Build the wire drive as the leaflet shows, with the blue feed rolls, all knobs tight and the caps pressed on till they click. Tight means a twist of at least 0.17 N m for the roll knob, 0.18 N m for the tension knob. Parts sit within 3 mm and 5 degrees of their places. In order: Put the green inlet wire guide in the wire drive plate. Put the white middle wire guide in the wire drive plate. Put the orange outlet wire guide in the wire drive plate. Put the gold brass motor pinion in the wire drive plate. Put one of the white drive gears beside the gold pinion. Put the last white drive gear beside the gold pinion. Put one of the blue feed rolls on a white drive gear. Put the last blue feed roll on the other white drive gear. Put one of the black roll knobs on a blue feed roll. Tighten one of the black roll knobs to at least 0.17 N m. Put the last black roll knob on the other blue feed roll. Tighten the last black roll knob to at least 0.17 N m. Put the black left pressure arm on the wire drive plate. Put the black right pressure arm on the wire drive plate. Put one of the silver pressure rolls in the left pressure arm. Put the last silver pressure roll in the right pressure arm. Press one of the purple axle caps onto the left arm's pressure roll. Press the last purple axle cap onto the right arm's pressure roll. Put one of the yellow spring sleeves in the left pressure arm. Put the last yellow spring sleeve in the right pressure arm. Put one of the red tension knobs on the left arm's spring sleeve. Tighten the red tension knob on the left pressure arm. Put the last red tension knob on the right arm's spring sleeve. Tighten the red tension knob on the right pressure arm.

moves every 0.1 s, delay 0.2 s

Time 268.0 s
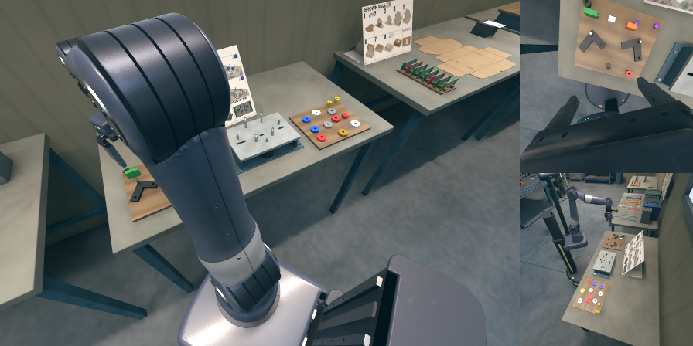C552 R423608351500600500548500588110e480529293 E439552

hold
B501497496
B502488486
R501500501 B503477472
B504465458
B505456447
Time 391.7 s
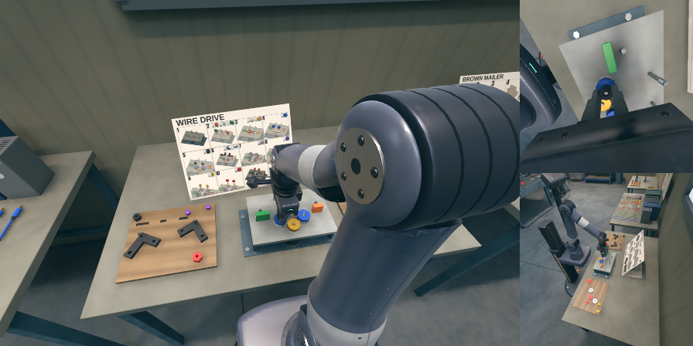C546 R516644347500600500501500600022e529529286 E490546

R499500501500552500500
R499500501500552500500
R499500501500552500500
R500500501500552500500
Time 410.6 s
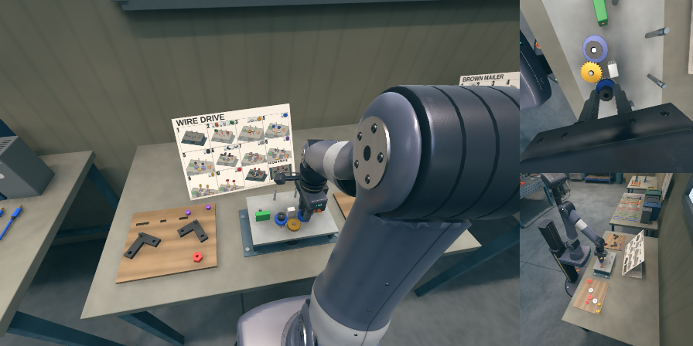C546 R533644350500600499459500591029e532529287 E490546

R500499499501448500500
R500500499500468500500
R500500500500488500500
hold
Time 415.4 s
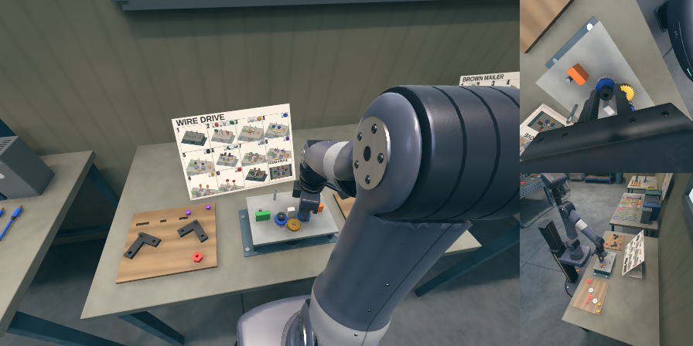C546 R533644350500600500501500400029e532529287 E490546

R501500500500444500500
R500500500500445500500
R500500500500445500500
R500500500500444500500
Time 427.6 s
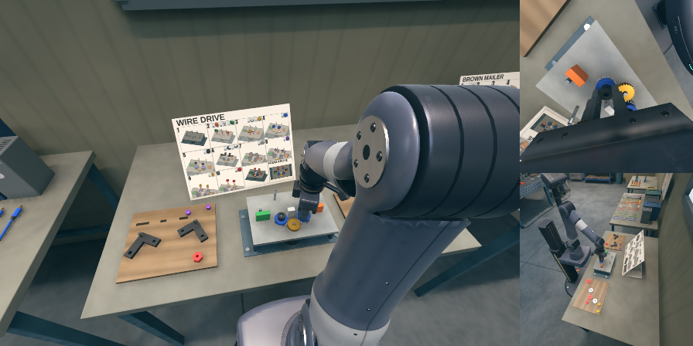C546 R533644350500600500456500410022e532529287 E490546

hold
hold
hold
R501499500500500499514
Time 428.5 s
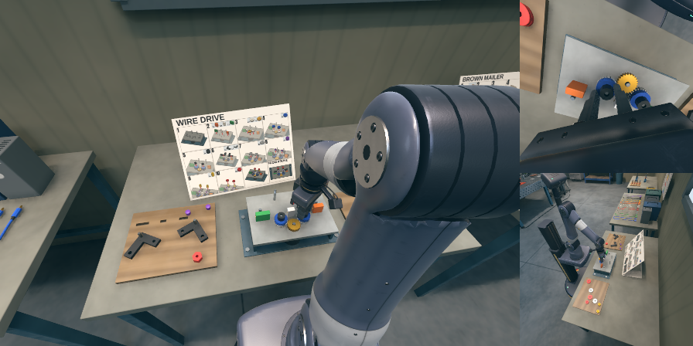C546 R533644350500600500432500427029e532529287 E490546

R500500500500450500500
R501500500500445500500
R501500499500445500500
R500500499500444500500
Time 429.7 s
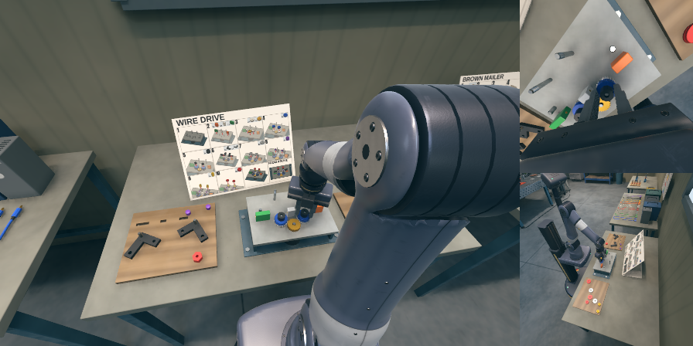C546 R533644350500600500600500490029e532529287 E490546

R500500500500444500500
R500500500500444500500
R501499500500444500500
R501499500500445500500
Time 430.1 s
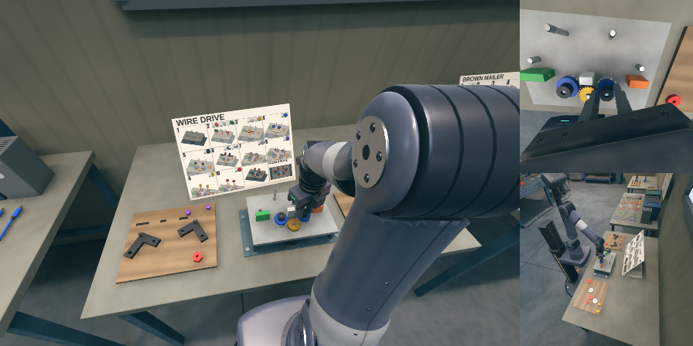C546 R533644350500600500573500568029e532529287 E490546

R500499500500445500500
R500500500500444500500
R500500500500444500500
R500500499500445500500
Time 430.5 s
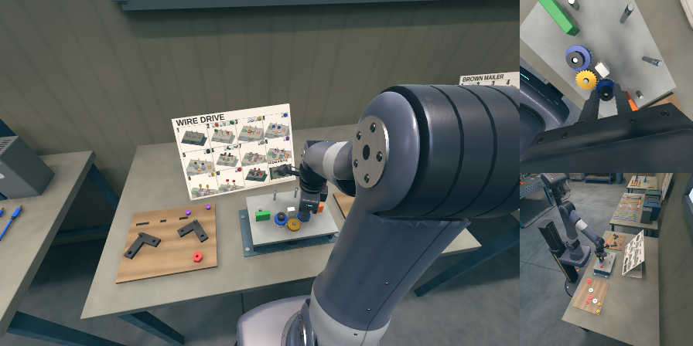C546 R533644350500600500499500600029e532529287 E490546

R501500499500444500500
R501500499500444500500
R501500500500458500500
R500499500500480500500
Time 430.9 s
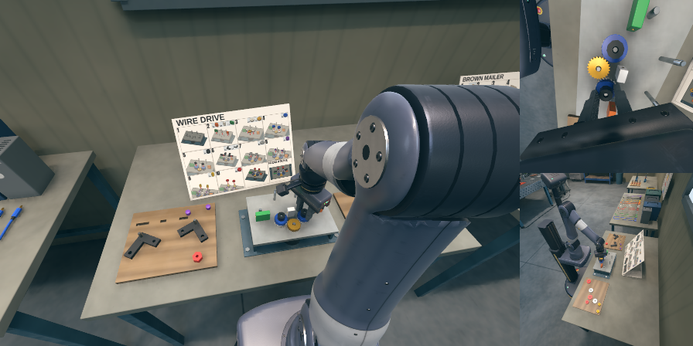C546 R533644350500600500424500565029e532529287 E490546

hold
R501500500500499500500
R501500500500500500471
hold
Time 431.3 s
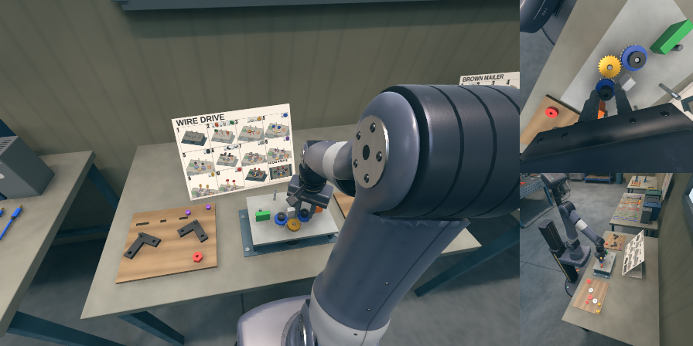C546 R533644350500600500409500542029e532529287 E490546

hold
hold
R500500500500512500500
R500500500500532500500
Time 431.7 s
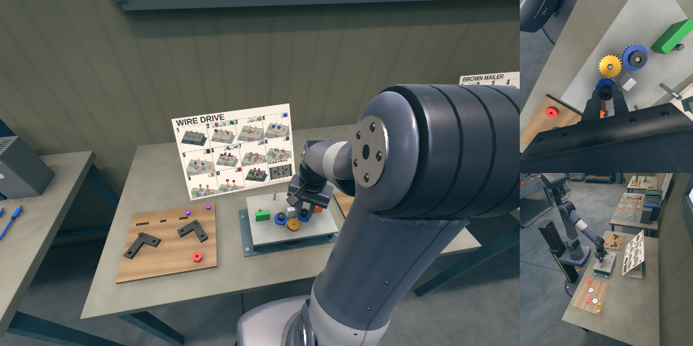C546 R533644350500600500409501542022e532529287 E490546

R499500500501546500500
R499500500501551500500
R499500500500552500500
R499500500500552500500
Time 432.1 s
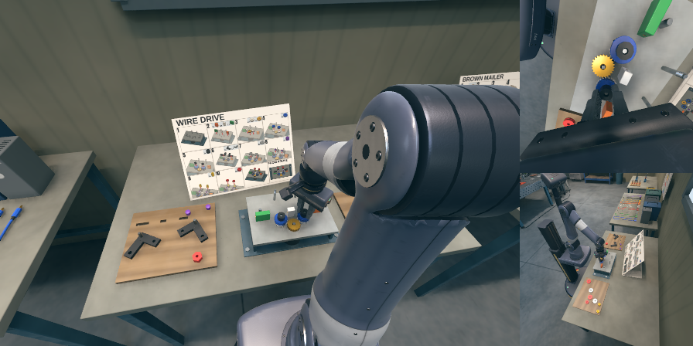C546 R533644350500600500441500581022e532529287 E490546

R499500500500551500500
R499500500500552500500
R499500500500552500500
R499500500500552500500
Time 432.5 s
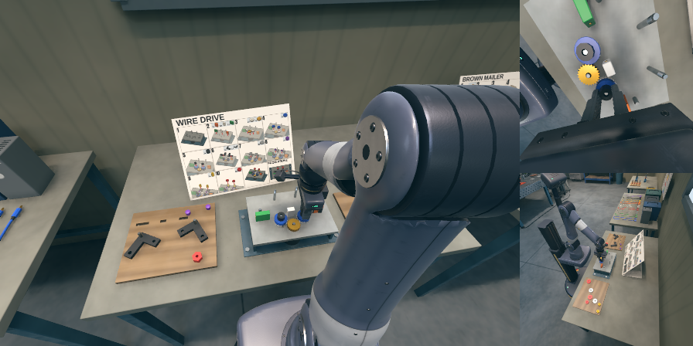C546 R533644350500600500514500599022e532529287 E490546

R499500501500551500500
R499499501500552500500
R499499501500552500500
R499499501501552500500
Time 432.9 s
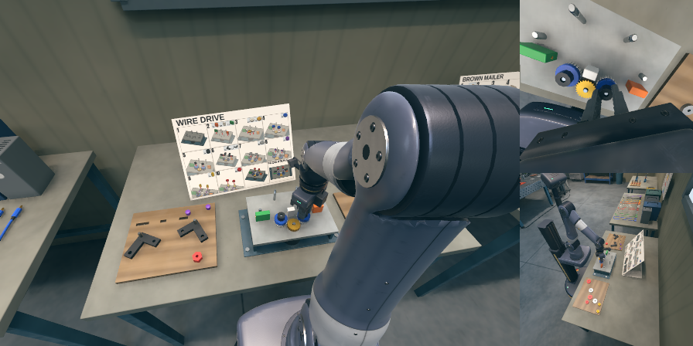C546 R533644350500600499580500560022e532529287 E490546

R499499501501552500500
R499499501500551500500
R499499501500552500500
R500499501500552500500
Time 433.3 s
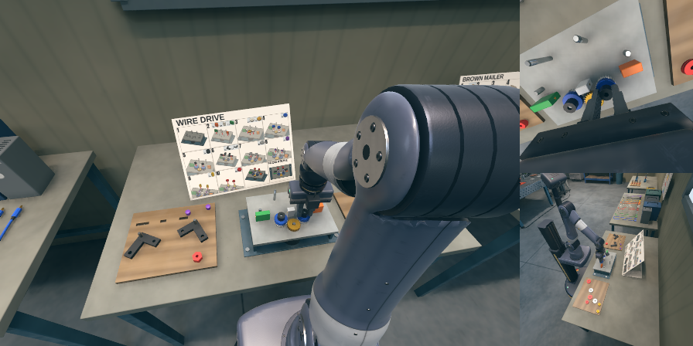C546 R533644350500600500599500487022e532529287 E490546

R500499501500552500500
R500499501500552499500
R500499501500552499500
R500499501500552500500
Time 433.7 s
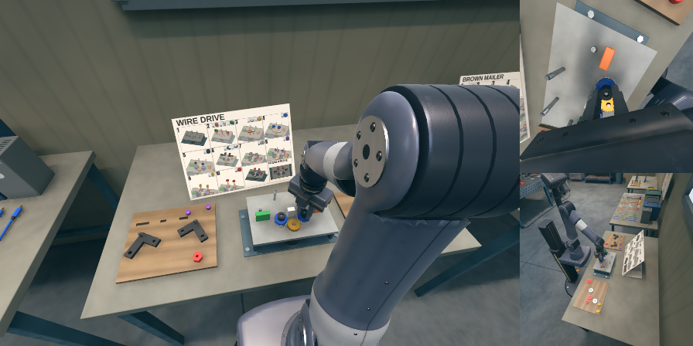C546 R533644350499600500561500421022e532529287 E490546

R500499501500551500500
R500499500500552500500
R500499500500552500500
R500499500500552500500
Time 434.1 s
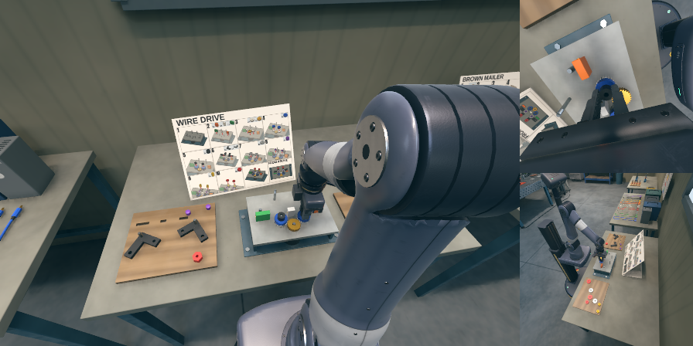C546 R533644350500600500488500401022e532529287 E490546

R500499500500547500500
R500499500500538500500
R500499500500528500500
R500499500500520500500
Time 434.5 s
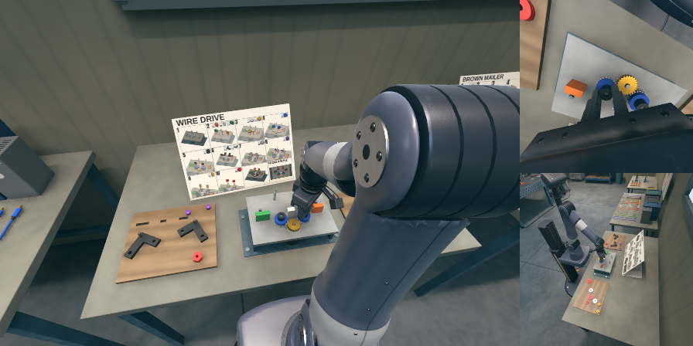C546 R533644350500600500426500433022e532529287 E490546

R500499500500512500500
R500499500500506500500
hold
hold
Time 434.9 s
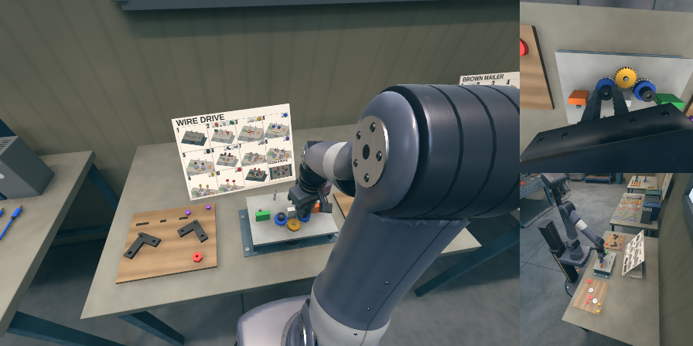C546 R533644350500600500412500453022e532529287 E490546

R500499499500501500514
R500499499500501500507
hold
R501500500
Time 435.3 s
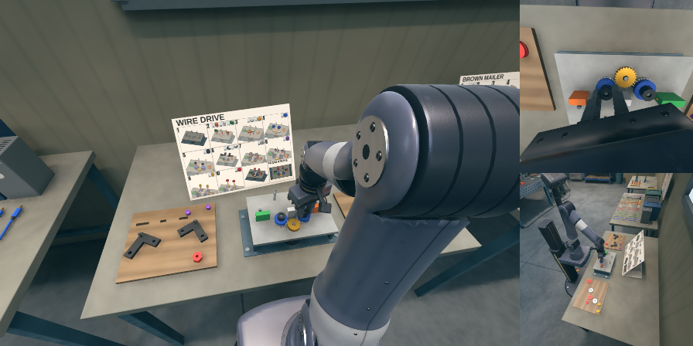C546 R533644350500600500411500454030e532529287 E490546

hold
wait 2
R500494500
R498487500
R491479500500497500500
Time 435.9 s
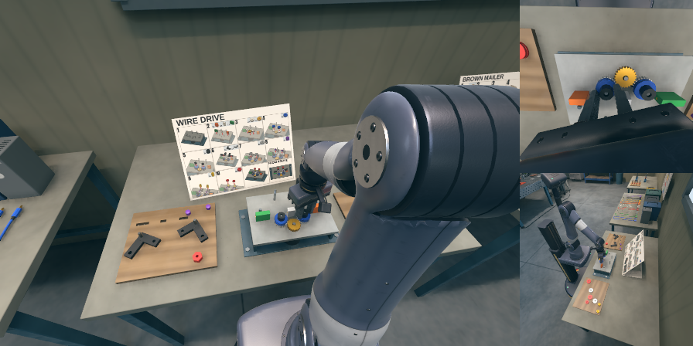C546 R533644350500600500411500454029e532529287 E490546

R483475500500493500500
R475480499500480500500
R471488498500468500500
R471495499500461500500
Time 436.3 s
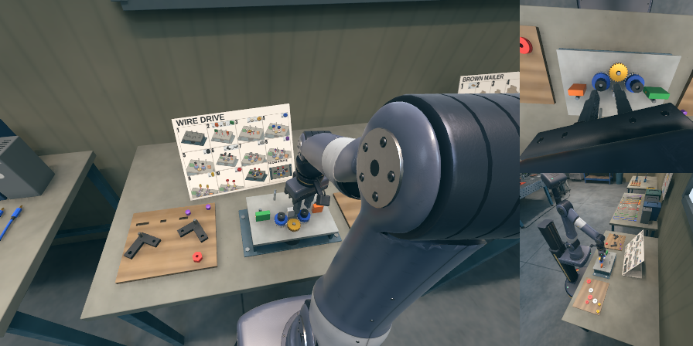C546 R528635350500600500415500447029e531528280 E490546

R474498500500458500500
R476500501499457501500
R476501501499457501500
R476502500500457500500
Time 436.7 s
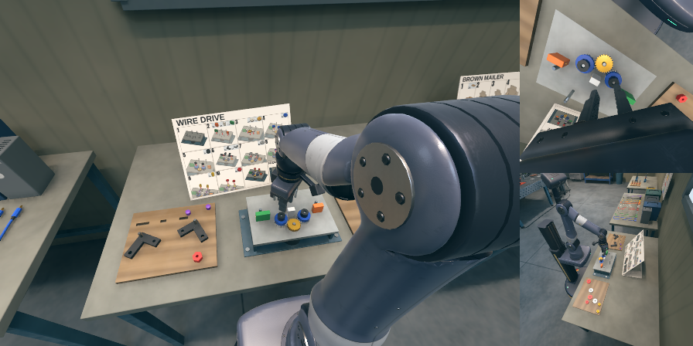C546 R516633350501600500460501408029e530528281 E490546

R476503499500457500511
R475503499500457501500
R475504499500457501500
R476505499500457501500
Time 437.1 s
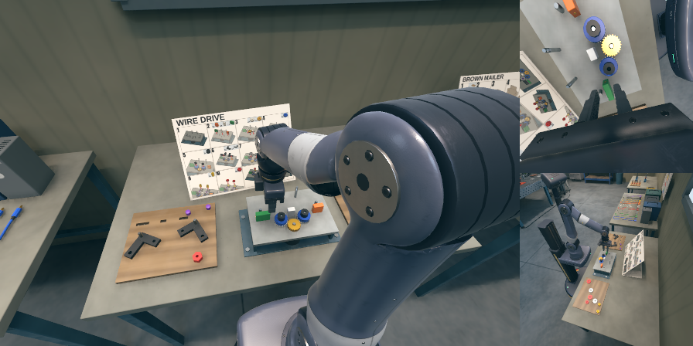C546 R505634350501600500524500403035e527529284 E490546

R477506499500458500500
R477505500500458500500
R477505500500457501500
R476506500500457501500
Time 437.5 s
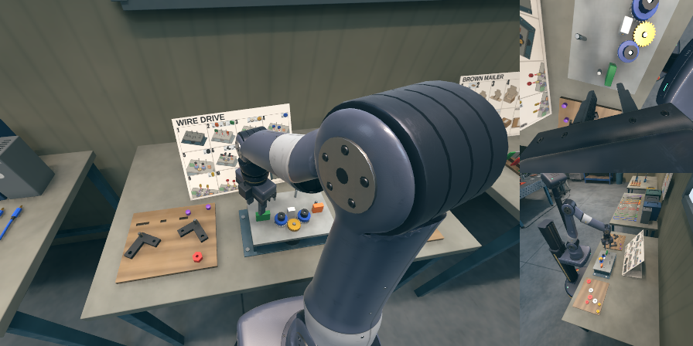C546 R494636350501600500578500437040e523529288 E490546

R476506500500458500500
R476505500500457500500
R476505499500457500500
R476505499500457500500
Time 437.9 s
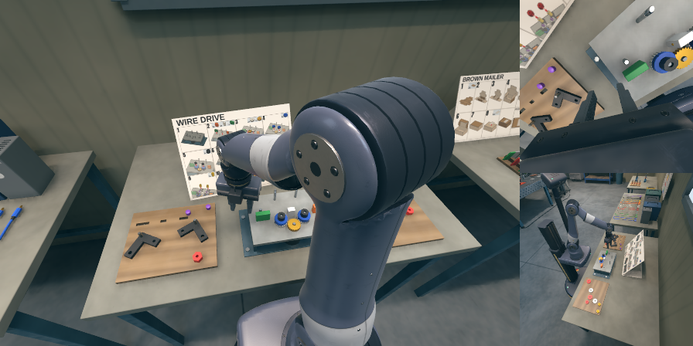C546 R483639350500600500600500497040e519531292 E490546

R477506499499457500500
R477505500499457501500
R477504500500458501500
R476504500500458500500
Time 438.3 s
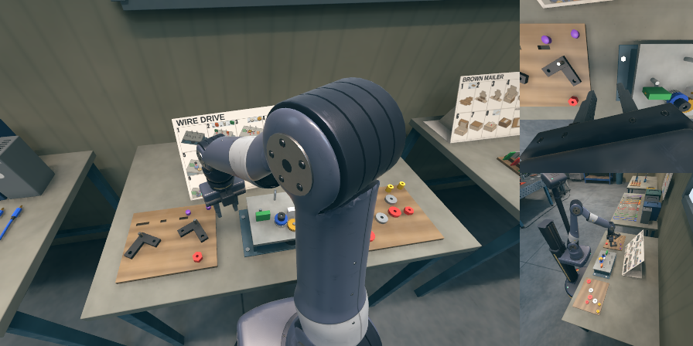C546 R473642350501600500581500558040e513533296 E490546

R476504499500457500500
R476504499500457501500
R477504500500457501500
R477504500500457500500
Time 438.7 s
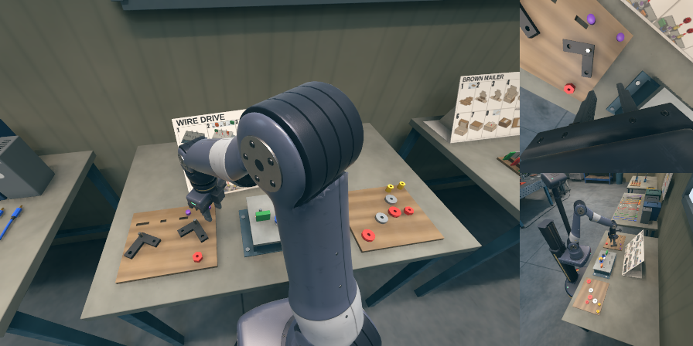C546 R462644350501600500530500595040e507536299 E490546

R476505500500458500500
R472508500500460501500
R470511500500463501500
R473515500500476500500
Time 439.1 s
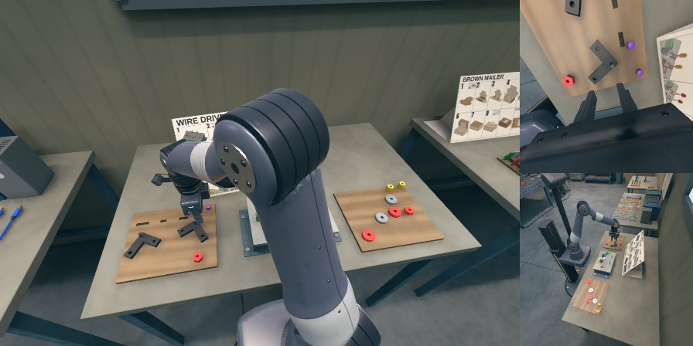C546 R451646350501600500467501594040e499540302 E490546

R479518500500490500500
R489516500
R498510500
R501504499
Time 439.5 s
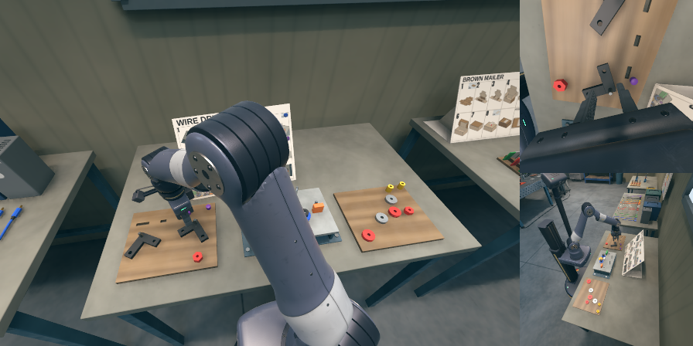C546 R440653350501600499441501580040e491545306 E490546

hold
hold
R501499500
hold
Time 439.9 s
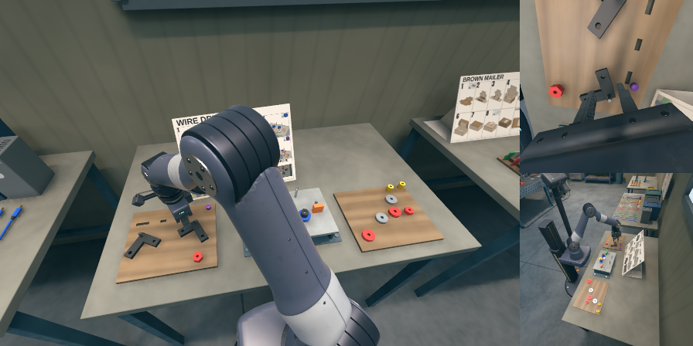C546 R440655350501600500441501581040e491546306 E490546

hold
hold
R502499500
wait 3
R501503498
R501509496
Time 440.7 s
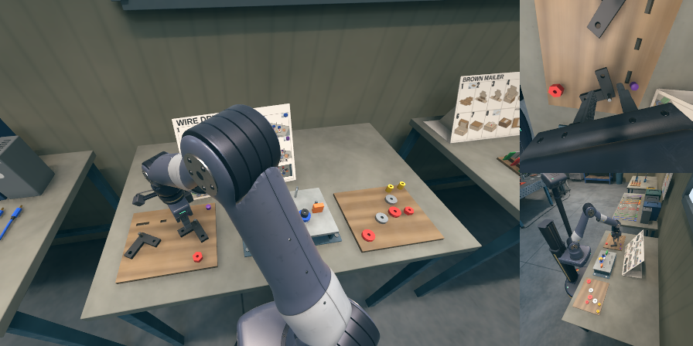C546 R440655350501600500441501581040e491545306 E490546

R501516497
R501520498
R502519499
R501515499
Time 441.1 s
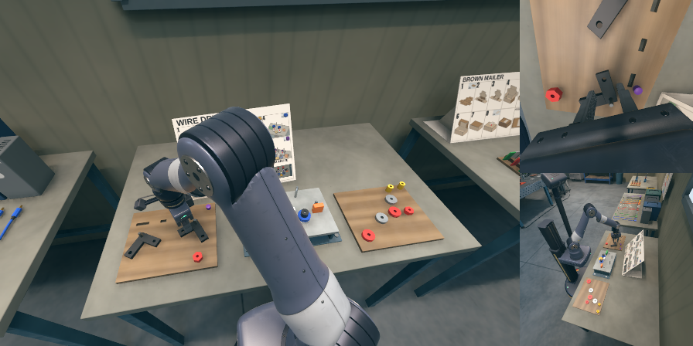C546 R440661349501600500441501581040e489548308 E490546

R501510499
R500505499
hold
R501500500
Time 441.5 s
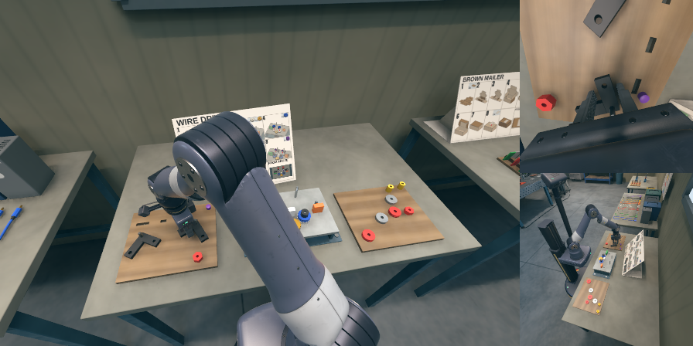C546 R440666349501600500441501581040e487550309 E490546

R501500500500500501460
hold
hold
hold
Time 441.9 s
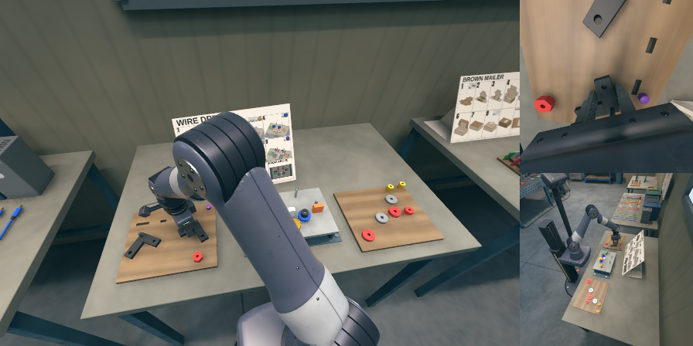C546 R440667349500600500441500581026e487550309 E490546

hold
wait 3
R502493499
R504487500
R514479503500504500500
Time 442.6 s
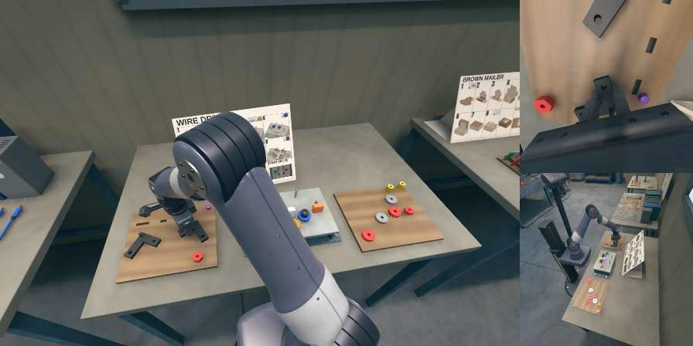C546 R440666349500600499441500581025e487549309 E490546

R525474506500510499500
R536473508500522499500
R543476509500534500500
R547478510500540500500
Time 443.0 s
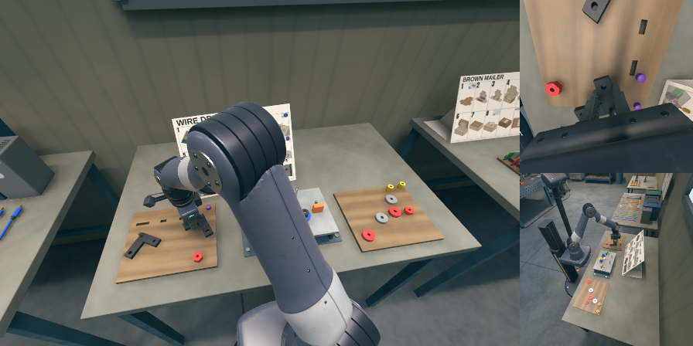C546 R450656351500600500456501590025e496543306 E490546

R547479509500542499500
R545481509500541499500
R544481510500541500500
R545480510500542500500
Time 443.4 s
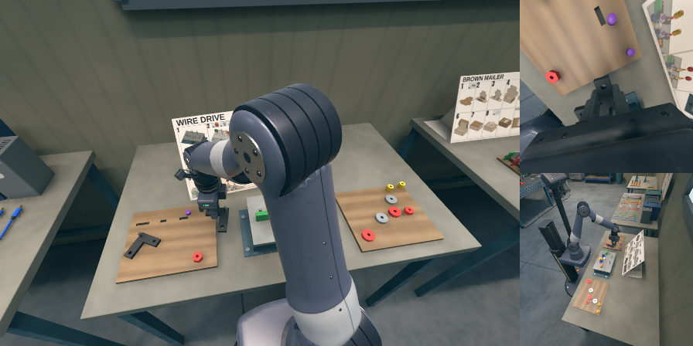C546 R469647355500600500516500599025e509536302 E490546

R545480509500542499500
R545480509500542499500
R545480508500541499500
R546481508500540499500
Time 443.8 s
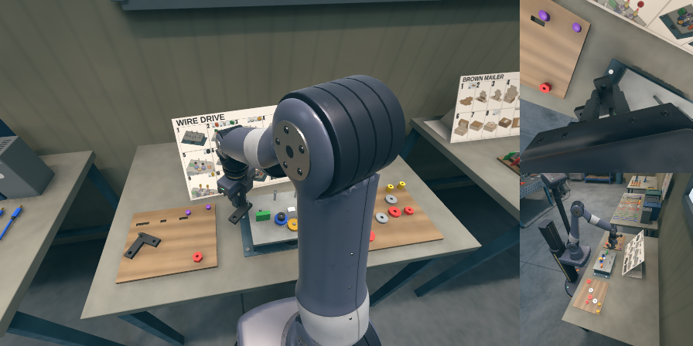C546 R488639360500600500571500570025e519532297 E490546

R544483509500538500500
R539488509500529500500
R531496508500517499500
R520505506500508499500
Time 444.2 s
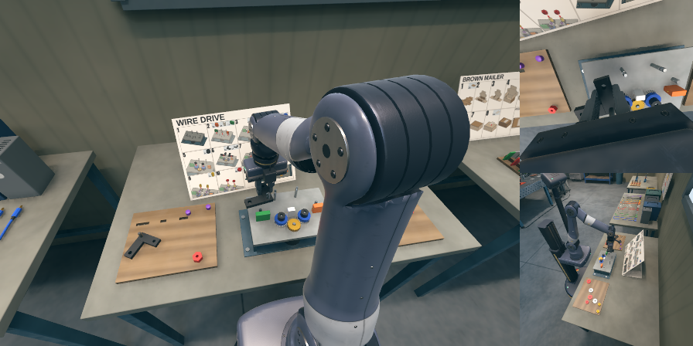C546 R507632363499600500597501523025e526530293 E490546

R510511503
R504510501
R502506500
R501502499
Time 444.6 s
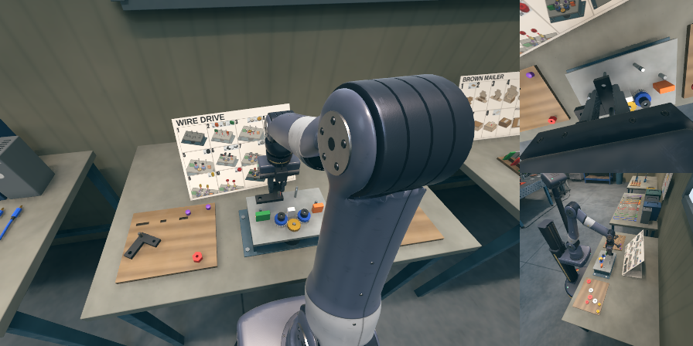C546 R513636365500600500599500516025e527531295 E490546

R500500499
hold
hold
R500502500
R500505500
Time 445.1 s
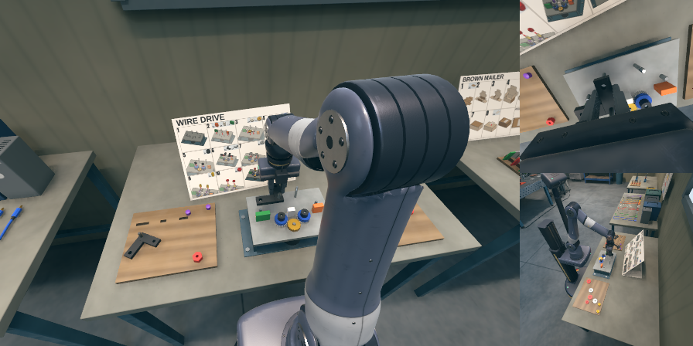C546 R513636365500600500599500516025e527531296 E490546

R500508499
R500510499
R501509499
R501507500
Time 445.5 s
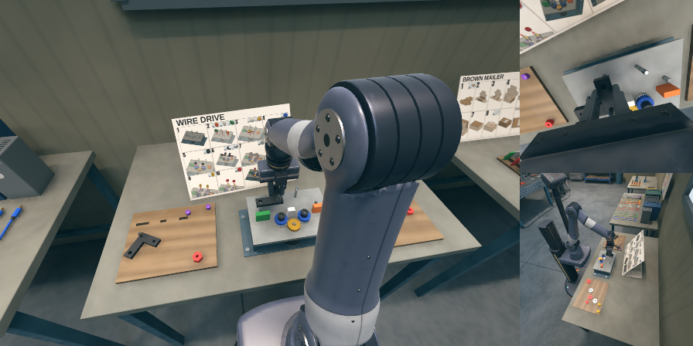C546 R512640365500600500599500516025e526532298 E490546

R501505500
R500503500
R500501500
hold
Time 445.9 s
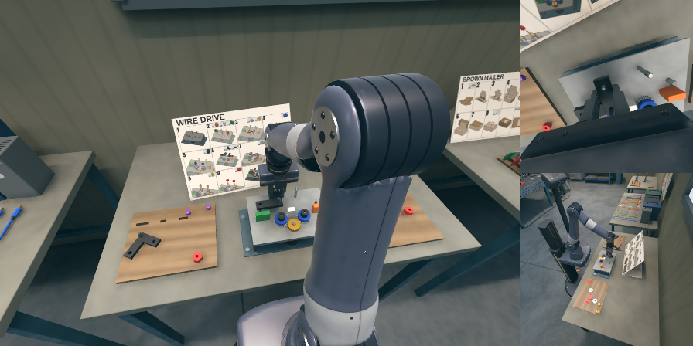C546 R513643365500600500599500516025e526532299 E490546

hold
R500505500
R500511501
R500516500
R500518500
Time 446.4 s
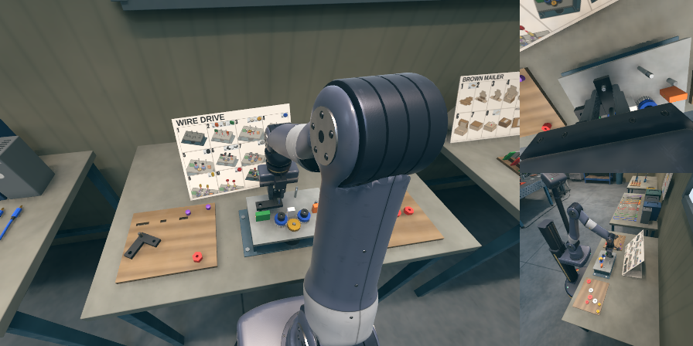C546 R512644365500600500599500516025e526533301 E490546

R500514500
R500508500
R500503500
hold
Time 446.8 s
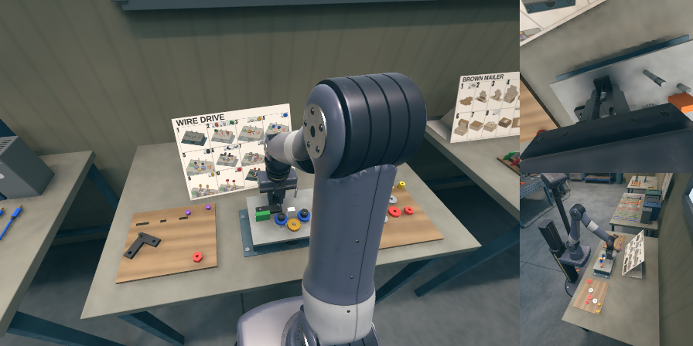C546 R512651365500600500599500516025e525534305 E490546

hold
R500502500500500500514
R500502500500500500509
hold
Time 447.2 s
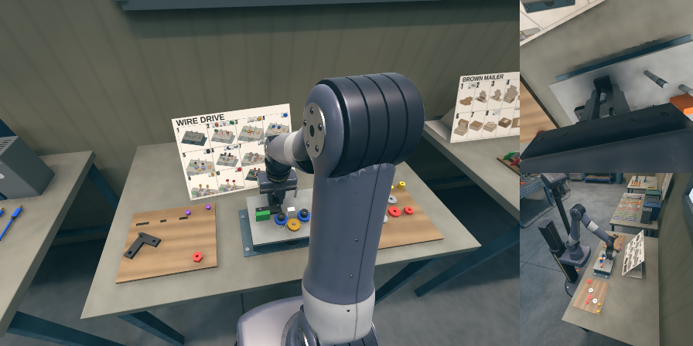C546 R512651365500600500599500516029e525535305 E490546

hold
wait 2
R501495500
R501487500
R501474499
